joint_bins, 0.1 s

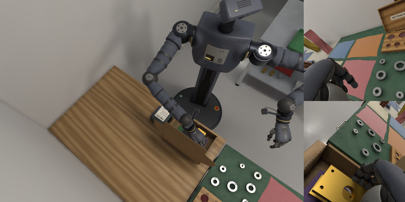R joints 72 17 -94 81 81 -44 -12, 525 67 123, -2 -3 -100, 27 96 -3, 52, tips 16 13 124, 21 80 125, 4 80 126, -13 80 121, -28 76 109. L joints 71 96 -76 131 45 -61 75, 459 421 302, 19 -1 -98, -89 -41 -17, 13, tips 15 -27 124, 15 -67 126, 6 -43 74, -10 -40 66, -22 -39 59. Torso joints 811. Base. Camera 940 4 1386, -39 -21 -89, -39 92 -5

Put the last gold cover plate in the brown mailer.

124 125 127 121 128 132 124 99 127 128 128 128 128 128 128 128 128 128 128 128 128 128 128 128 128 127 128 127 128 129 35 128 128 128 128 128 128 128 128 128 128 128 128 128 128 128 129 128 128 128
